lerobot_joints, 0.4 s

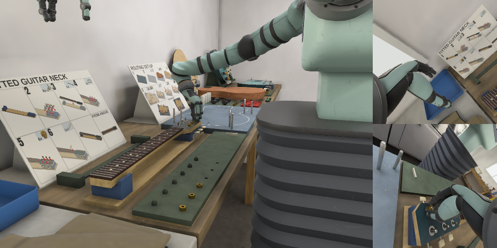R joints 50 48 -54 46 144 -122 -93, 441 -364 58, 0 0 -100, -73 68 0, 7, tips 12 28 104, 20 49 105, 5 47 105. L joints 77 75 -53 110 101 -95 82, 501 254 389, 0 0 -100, -100 0 0, 70, tips 12 2 105, 18 -80 105, 3 -81 105. Torso joints 385. Base. Camera 77 774 329, 32 -92 -24, -94 -33 0
{"right_j1.pos": 50.0, "right_j2.pos": 48.0, "right_j3.pos": -54.3, "right_j4.pos": 46.4, "right_j5.pos": 143.8, "right_j6.pos": -122.3, "right_j7.pos": -92.9, "right_grip.pos": 9, "right_thumb_x.pos": 12.5, "right_thumb_y.pos": 28.1, "right_thumb_z.pos": 104.2, "right_index_x.pos": 20.3, "right_index_y.pos": 48.8, "right_index_z.pos": 105.2, "right_middle_x.pos": 5.2, "right_middle_y.pos": 46.7, "right_middle_z.pos": 104.7, "left_j1.pos": 76.8, "left_j2.pos": 75.3, "left_j3.pos": -53.4, "left_j4.pos": 110.1, "left_j5.pos": 101.3, "left_j6.pos": -94.8, "left_j7.pos": 82.0, "left_grip.pos": 87, "left_thumb_x.pos": 12.2, "left_thumb_y.pos": 2.0, "left_thumb_z.pos": 104.7, "left_index_x.pos": 17.5, "left_index_y.pos": -80.2, "left_index_z.pos": 105.3, "left_middle_x.pos": 3.4, "left_middle_y.pos": -80.6, "left_middle_z.pos": 105.4, "t1.pos": 385.2, "forward.pos": 0.0, "left.pos": 0.0, "turn_left.pos": 0.0}

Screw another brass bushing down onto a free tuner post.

{"right_j1.pos": 42.1, "right_j2.pos": 57.3, "right_j3.pos": -51.5, "right_j4.pos": 59.8, "right_j5.pos": 142.2, "right_j6.pos": -97.1, "right_j7.pos": -79.2, "right_grip.pos": 0, "right_thumb_x.pos": 14.3, "right_thumb_y.pos": 36.4, "right_thumb_z.pos": 101.7, "right_index_x.pos": 19.3, "right_index_y.pos": 44.6, "right_index_z.pos": 104.1, "right_middle_x.pos": 5.1, "right_middle_y.pos": 44.4, "right_middle_z.pos": 103.8, "left_j1.pos": 77.1, "left_j2.pos": 75.4, "left_j3.pos": -53.3, "left_j4.pos": 110.2, "left_j5.pos": 101.6, "left_j6.pos": -95.1, "left_j7.pos": 82.1, "left_grip.pos": 87, "left_thumb_x.pos": 12.3, "left_thumb_y.pos": 2.0, "left_thumb_z.pos": 104.8, "left_index_x.pos": 17.5, "left_index_y.pos": -80.3, "left_index_z.pos": 105.3, "left_middle_x.pos": 3.4, "left_middle_y.pos": -80.8, "left_middle_z.pos": 105.4, "t1.pos": 383.5, "forward.pos": 0.1, "left.pos": 0.1, "turn_left.pos": 0.0}
